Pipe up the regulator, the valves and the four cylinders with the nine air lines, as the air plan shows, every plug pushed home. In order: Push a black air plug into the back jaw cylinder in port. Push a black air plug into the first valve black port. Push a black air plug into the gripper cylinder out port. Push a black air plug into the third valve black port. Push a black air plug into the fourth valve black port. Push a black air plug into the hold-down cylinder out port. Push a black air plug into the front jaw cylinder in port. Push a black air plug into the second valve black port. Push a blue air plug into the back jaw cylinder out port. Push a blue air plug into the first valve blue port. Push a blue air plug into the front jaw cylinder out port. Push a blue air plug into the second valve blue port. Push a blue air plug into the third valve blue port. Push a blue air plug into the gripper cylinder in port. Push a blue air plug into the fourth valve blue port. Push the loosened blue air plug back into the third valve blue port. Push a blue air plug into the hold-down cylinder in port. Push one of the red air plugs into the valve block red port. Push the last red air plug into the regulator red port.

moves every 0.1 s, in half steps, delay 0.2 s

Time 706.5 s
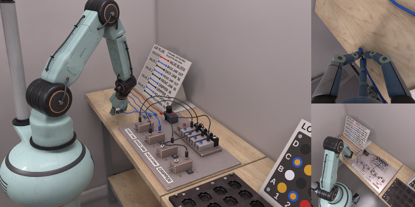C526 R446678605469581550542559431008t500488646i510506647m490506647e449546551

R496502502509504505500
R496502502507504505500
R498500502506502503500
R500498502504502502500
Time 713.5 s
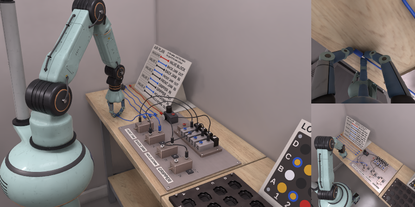C526 R446682606490599513559517421021t500465647i510507648m493506648e436545560

R500492500517500512500
R500492500515500512500
R500494500515500512500
R500494500517500512500
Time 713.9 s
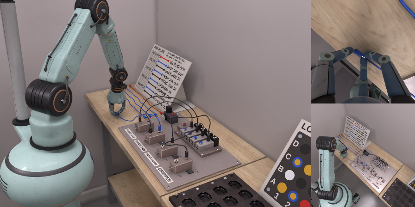C526 R445681606482595525557531424022t500463647i510506648m493506648e439543556

R500494500517500512500
R500494502517500512500
R500496502515500512500
R500496502515500512500
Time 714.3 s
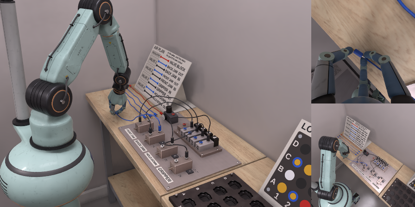C526 R445679607474590536553544428022t500463647i510506648m493506648e443544554

R500496500517502512500
R498496500517502512500
R498496502517500512500
R498498502513500511500
